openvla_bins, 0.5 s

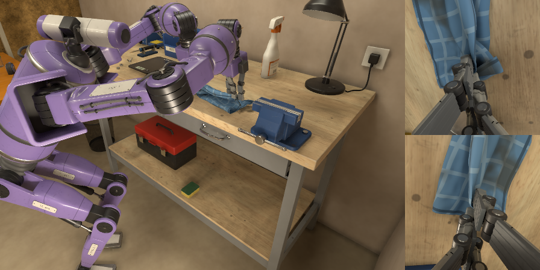R 122 -153 1031, 17 71 68, 66 -59 46, 0. L -23 -226 1142, 16 71 68, -66 60 -46, 0. Camera 1397, 0 -84 -55

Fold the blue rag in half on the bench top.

129 131 131 128 128 128 2 128 130 130 130 129 126 0
